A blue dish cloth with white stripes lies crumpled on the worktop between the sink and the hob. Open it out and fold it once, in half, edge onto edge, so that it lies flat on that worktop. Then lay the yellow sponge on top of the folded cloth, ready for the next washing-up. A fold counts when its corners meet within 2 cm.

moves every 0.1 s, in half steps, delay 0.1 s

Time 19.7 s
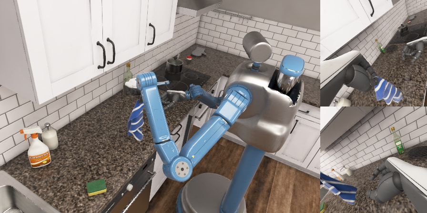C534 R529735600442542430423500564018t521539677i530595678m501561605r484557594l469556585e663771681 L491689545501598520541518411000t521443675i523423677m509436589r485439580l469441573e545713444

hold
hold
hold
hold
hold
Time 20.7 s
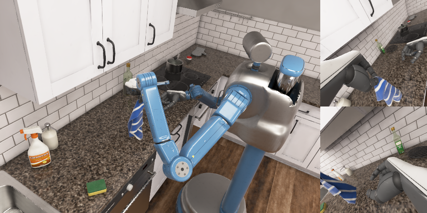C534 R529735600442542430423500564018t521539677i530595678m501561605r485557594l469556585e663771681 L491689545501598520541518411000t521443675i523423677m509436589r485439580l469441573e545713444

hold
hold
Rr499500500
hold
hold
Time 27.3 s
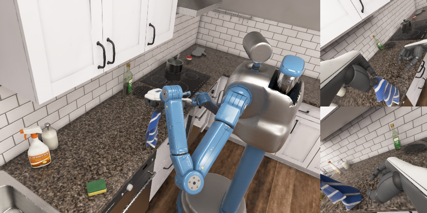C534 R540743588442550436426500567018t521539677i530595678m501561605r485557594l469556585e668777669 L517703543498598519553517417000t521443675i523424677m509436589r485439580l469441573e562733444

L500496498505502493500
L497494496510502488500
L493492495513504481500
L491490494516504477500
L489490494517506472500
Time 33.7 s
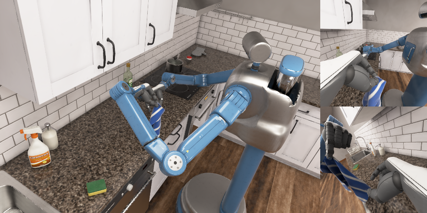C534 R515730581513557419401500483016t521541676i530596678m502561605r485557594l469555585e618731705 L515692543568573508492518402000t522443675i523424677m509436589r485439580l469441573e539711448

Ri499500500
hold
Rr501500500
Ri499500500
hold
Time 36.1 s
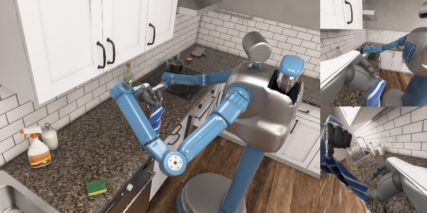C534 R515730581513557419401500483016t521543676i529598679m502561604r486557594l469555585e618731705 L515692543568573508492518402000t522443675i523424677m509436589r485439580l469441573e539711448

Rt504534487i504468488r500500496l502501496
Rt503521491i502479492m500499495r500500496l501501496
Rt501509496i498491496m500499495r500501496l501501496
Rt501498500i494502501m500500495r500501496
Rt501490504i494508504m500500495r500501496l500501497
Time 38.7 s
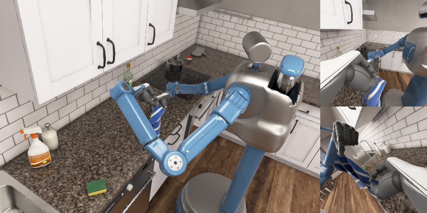C534 R524732564513540409401500485000t521565669i532580674m502560594r485558585l470558576e624746696 L515692543568573508492518402000t522443675i523424677m509436589r485439580l469441573e539711448

R512498457i497509503m499501509
R510498466t500495501m500501505r500500503l500500502
R508496476i497499500m501500504r500500503l500500502
R506496487i496497499m502500503r500500503l501500502e490498492
R503498495m503500502r500500503l501500502e493496497
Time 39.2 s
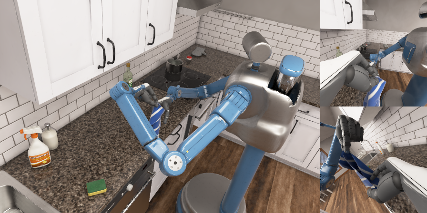C534 R526732554513538408401500486016t521541676i528596679m502560602r485557591l469556582e622750689 L515692543568573508492518402000t522443675i523424677m509436589r485439580l469441573e539711448

R504498499i496496499m503501502l501500502e496498499
Rl501499502e496498499
Rm502501502
Ri498497500m501502502
Rm501502502
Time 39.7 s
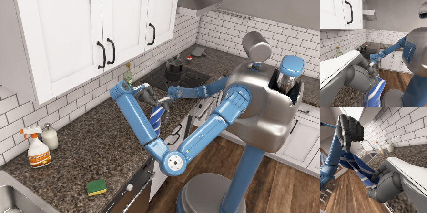C534 R527732553513538408401500486015t521541676i524594678m506560603r485557594l470556584e622750689 L515692543568573508492518402000t522443675i523424677m509436589r485439580l469441573e539711448

Ri498498500
Rm501501502
hold
Rm501501501
Ri499499499
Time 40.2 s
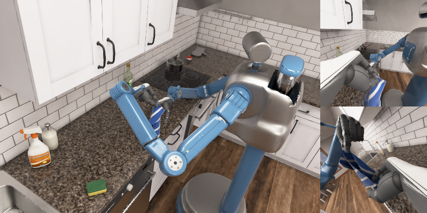C534 R527732553513538408401500486015t521541676i523593678m508561605r485557594l470555584e622750689 L515692543568573508492518402000t522443675i523424677m509436589r485439580l469441573e539711448

Rm501501500
Ri499499500
hold
hold
hold
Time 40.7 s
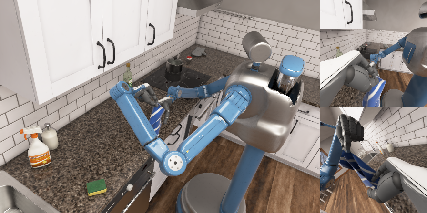C534 R527732553513538408401500486015t521541676i522592678m509562605r485557594l470555584e622750689 L515692543568573508492518402000t522443675i523424677m509436589r485439580l469441573e539711448

hold
hold
hold
hold
hold
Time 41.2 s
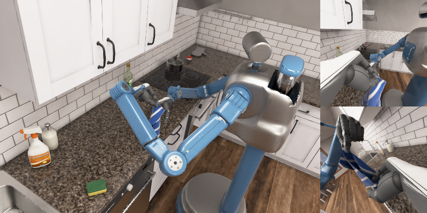C534 R527732553513538408401500486015t521541676i522592678m509562605r485557594l470555584e622750689 L515692543568573508492518402000t522443675i523424677m509436589r485439580l469441573e539711448

hold
hold
hold
hold
hold
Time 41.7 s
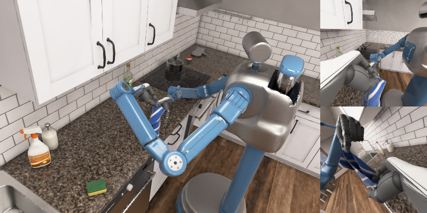C534 R527732553513538408401500486015t521541676i522592678m509562605r485557594l470555584e622750689 L515692543568573508492518402000t522443675i523424677m509436589r485439580l469441573e539711448

hold
hold
hold
hold
hold
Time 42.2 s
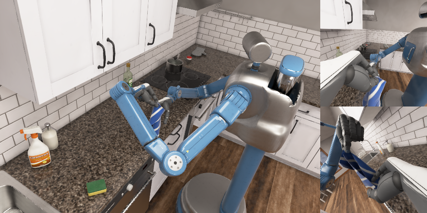C534 R527732553513538408401500486015t521541676i522592678m509562605r485557594l470555584e622750689 L515692543568573508492518402000t522443675i523424677m509436589r485439580l469441573e539711448

hold
R504498497t501501500i500497500
R503500493t501500500i500498499
R505502493t501508498i501490497m500500499r500500498l500500499
R505502493t500501500i500498500m500500501r501500500l501500500
Rt500502501
Rt501508498i501494498m500500499r500500499l501500499
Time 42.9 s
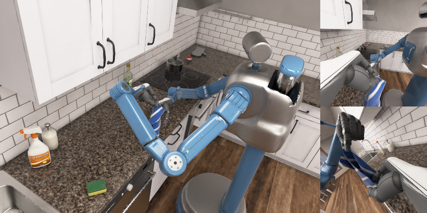C534 R527733551513538408401500486009t522545676i522586677m509562605r486557594l470555584e622750688 L515692543568573508492518402000t522443675i523424677m509436589r485439580l469441573e539711448

Rt500499500i500501500m499500500r499500500l500500501
Rt500501501i500498501
Rt499499502i499502502m500500501r500500501l500500501
Ri500497501
Rt500506500i501494500
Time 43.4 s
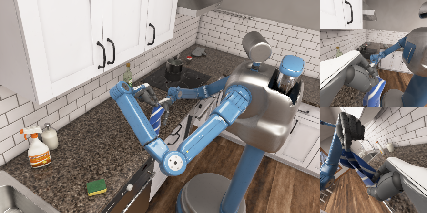C534 R527733552513538408401500486007t522546677i522585678m508562605r486557594l470555585e622750688 L515692543568573508492518402000t522443675i523424677m509436589r485439580l469441573e539711448

Rt500506500
Rt500506500i501494500
Rt500506500i500494500
Rt500505500i500494500
Rt500506500i501493499
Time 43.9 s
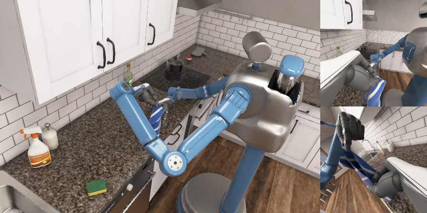C534 R527733552513538408401500486000t522555677i523577679m509562606r486557594l470555585e622750688 L515692543568573508492518402000t522443675i523424677m509436589r485439580l469441573e539711448

Rt500506499i501493498
Rt500508499
Rt501513496i502486496m500500499r500500499l500500499
Rt502527489i505471488m500500496r500500496l501501497
Rt504540481i508458480m500499495l501501496
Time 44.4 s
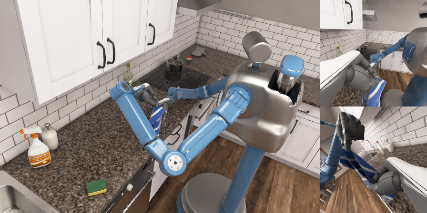C534 R527733551513538408401500486000t521556678i523576679m509562605r486557594l470555584e622750688 L515692543568573508492518402000t522443675i523424677m509436589r485439580l469441573e539711448

Rt504542480i508457478m500500495r500500496l501501496
Rt504542480m500500495r500500496l501501496
Rm500500496r500500496
Rm500500496r500501496l500501497
Rm500500496r500501496l500501497
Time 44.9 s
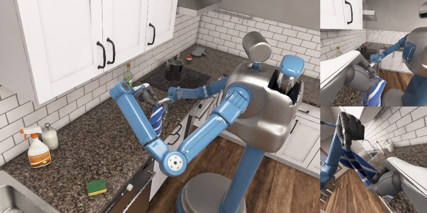C534 R527733552513538408401500486000t521557677i524574679m509562597r486557587l470557578e622750688 L515692543568573508492518402000t522443675i523424677m509436589r485439580l469441573e539711448

Rm500500496r500501496l500501497
Rm500500496r500501496l500501497
Rm500501496r499501496l500501497
Rr499501497
Rm500502498r499502498
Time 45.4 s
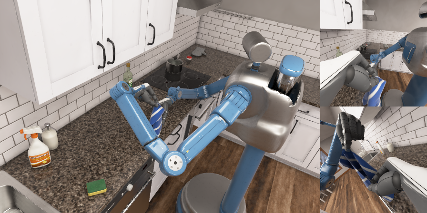C534 R527733551513538408401500486000t521557677i524574679m509562591r486559581l469559573e622750688 L515692543568573508492518402000t522443675i523424677m509436589r485439580l469441573e539711448

hold
Rm500501499r500502499
hold
hold
hold
hold
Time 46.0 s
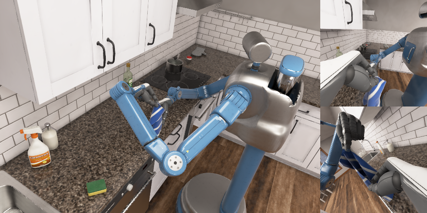C534 R527733552513538408401500486000t521557677i524574679m509564589r486561580l469559572e622750688 L515692543568573508492518402000t522443675i523424677m509436589r485439580l469441573e539711448

hold
hold
hold
hold
hold
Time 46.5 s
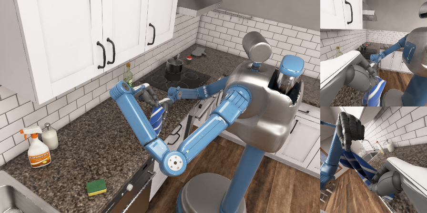C534 R527733552513538408401500486000t521557677i524574679m509564589r486561580l469559572e622750688 L515692543568573508492518402000t522443675i523424677m509436589r485439580l469441573e539711448

hold
hold
hold
hold
hold
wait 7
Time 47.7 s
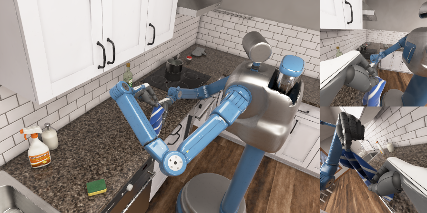C534 R527733551513538408401500486000t521557677i524574679m509564589r486561580l469559572e622750688 L515692543568573508492518402000t522443675i523424677m509436589r485439580l469441573e539711448

hold
hold
hold
hold
hold
hold
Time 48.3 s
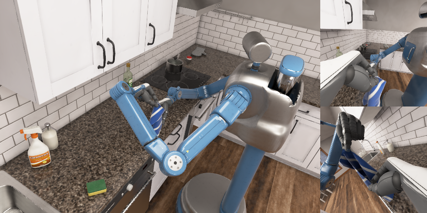C534 R527733552513538408401500486000t521557677i524574679m509564589r486561580l469559572e622750688 L515692543568573508492518402000t522443675i523424677m509436589r485439580l469441573e539711448

R507492503502502500500 L506496499500502502500
R511486504506502501500 L508496498
R518480507512504500500 L511494496501504506500
R522474510516506501500 L515492493502506508500
R529464513523508502500 L517490491504508511500
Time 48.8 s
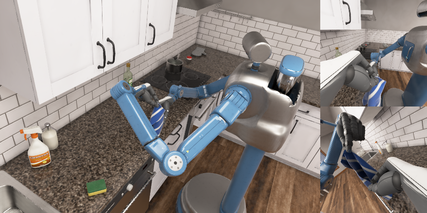C534 R529731553511543410401501489000t521557677i524574679m509564589r486561580l469559572e621749688 L516692542566575507489518402000t522443675i523424677m509436589r485439580l469441573e540711448

R534458516529510501500 L519490490505508513500
R536454518533512500500 L522494488505510513500e504488489
R536452518535512499500 L524496485505510513500e510478478
R538454517535512501500 L523500483505510513500e514478475
R538456517537512501500 L524504485505510515500e514484479
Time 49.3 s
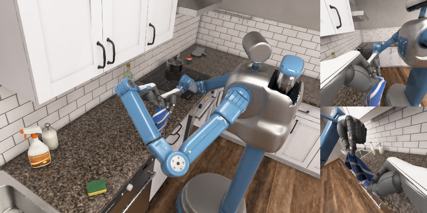C534 R536721558501564423400502500000t521557677i524574679m509564589r486561580l469559572e613741691 L520691538557582505479520404000t522443675i523424677m509436589r485439580l469441573e541708444

R538458517536512499500 L524512487505512515500e515496483
R538460515536510499500 L526516489505512513500
R535466514536510499500e425410482 L526520489505510513500
R533468512538512499500e422388485 L526522489505510513500e521504482
R534470510538512499500e420366485 L529528490505510515500e528492474
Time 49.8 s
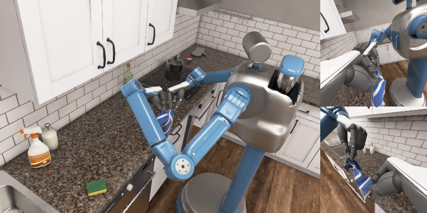C534 R543714563493582443401500512000t521557677i524574679m509564589r486561580l469559572e597723689 L524695535547588505469521407000t522443675i523424677m509436589r485439580l469441573e546707440

R534474508538512499500e425356482 L529530490505512515500e525504481
R532478506536512499500e436356476 L529532492505510513500e521522492
R528482507535510499500e445362470 L527530495504510511500e522516490
R523486506528508499500e460376471 L524526497504508509500e522502486
R519488504524508497500e470390473 L520520498504506509500e518498486
